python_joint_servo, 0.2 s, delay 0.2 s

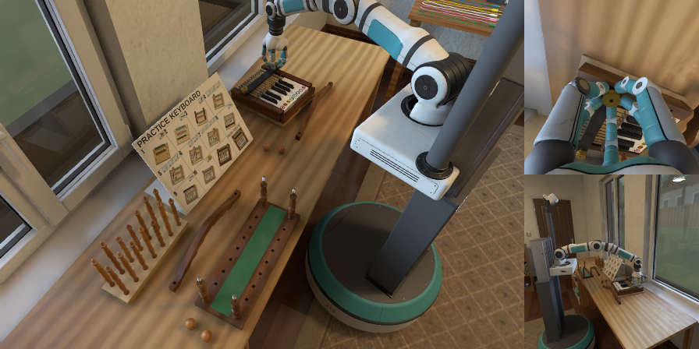R joints 10 73 45 0 62 -167, 775 -124 96, 0 0 -100, -92 39 0, 27, tips 0 -20 147, 21 -7 147, 13 17 146, -13 18 147, -20 -7 146. Torso joints 672. Base. Camera -159 909 1017, 44 -45 -77, -71 -70 0
arm.servo_j([0.173, 1.273, 0.790, 0.000, 1.078, -2.919])
arm.gripper.move(0.027)
arm.move_thumb(0.000, -0.020, 0.147)
arm.move_index(0.021, -0.007, 0.147)
arm.move_middle(0.013, 0.017, 0.146)
arm.move_ring(-0.013, 0.018, 0.147)
arm.move_little(-0.020, -0.007, 0.146)
torso.move(0.672)
base.move(0.000, 0.000, 0.000)

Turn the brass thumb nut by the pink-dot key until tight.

arm.servo_j([0.175, 1.266, 0.803, 0.007, 1.066, -2.923])
arm.gripper.move(0.008)
arm.move_thumb(0.000, -0.003, 0.137)
arm.move_index(-0.002, 0.001, 0.133)
arm.move_middle(-0.002, -0.002, 0.132)
arm.move_ring(0.002, -0.003, 0.131)
arm.move_little(0.002, 0.001, 0.132)
